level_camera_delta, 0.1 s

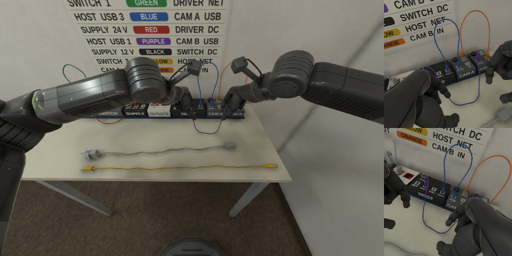R 112 287 365, -39 92 -2, 1 3 100, 19, tips 16 23 124, 15 71 125, 6 44 74, -10 40 66, -21 39 59. L 4 284 366, 45 89 2, 0 3 -100, 19, tips 15 -23 125, 15 -71 125, 6 -44 74, -10 -40 66, -21 -40 59. Base. Head 0 35. Camera 466, 0 71 71, 100 0 0

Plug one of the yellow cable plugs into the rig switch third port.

R497497495501500500499t500500500i500499500m500499500r500500500l500500500 L497497495501500500499t500500500i500500500m500500500r500500500l499500499 B461517498
